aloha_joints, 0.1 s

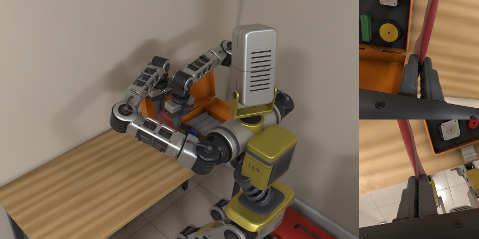R joints 117 -3 -87 97 113 -89 104, 298 97 228, 7 -1 -100, -8 -100 0, 2. L joints 108 29 -86 99 109 -100 -113, 409 89 229, -2 0 -100, 8 100 0, 6. Torso joints 327. Base. Camera -542 1003 1208, 53 -58 -61, -71 -71 6
[1.882, 0.513, -1.508, 1.729, 1.894, -1.744, -1.968, 0.05, 2.042, -0.047, -1.521, 1.688, 1.970, -1.562, 1.820, 0.02, 0.327, 0.000, 0.000, 0.000]

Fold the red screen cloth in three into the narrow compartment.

[1.882, 0.513, -1.508, 1.729, 1.894, -1.744, -1.968, 0.03, 2.042, -0.046, -1.521, 1.689, 1.970, -1.561, 1.821, 0.00, 0.327, 0.000, 0.000, -0.110]
